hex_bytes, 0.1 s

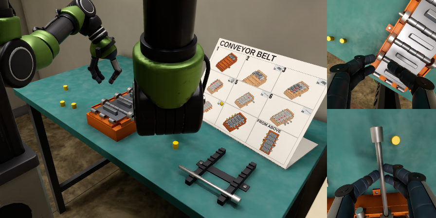R 22 472 755, 1 100 0, -67 0 -74, 4, tips 0 -10 145, 12 10 147, -12 10 146. L -203 383 883, -7 99 14, 96 10 -26, 21, tips 0 20 145, 12 -19 146, -12 -19 146. Base. Camera 1379, 0 50 87, 100 0 0

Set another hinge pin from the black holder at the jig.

7E38017FF800800800FFF800800800800800800800800800800800800800800800D4C800800800800800800800800800800800800
